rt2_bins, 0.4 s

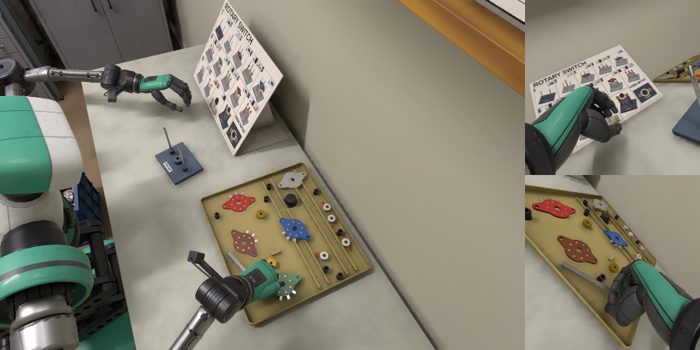R 544 -368 10, 2 1 -100, 96 26 2, 0, tips 18 35 106, 19 55 108, 7 45 65, -10 42 58, -22 41 52. L 569 224 78, 50 -43 -75, -75 22 -63, 20, tips 15 -30 124, 21 -64 125, 4 -65 125, -12 -65 122, -27 -67 109. Base. Camera 432 -577 806, 27 51 -82, 89 -45 2

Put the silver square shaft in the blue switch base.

0 127 128 136 128 128 128 254 128 128 128 128 128 128 128 128 128 128 128 128 128 128 128 128 128 128 128 128 128 202 128 128 128 128 128 128 128 128 128 128 128 128 128 128 128 128 128 128
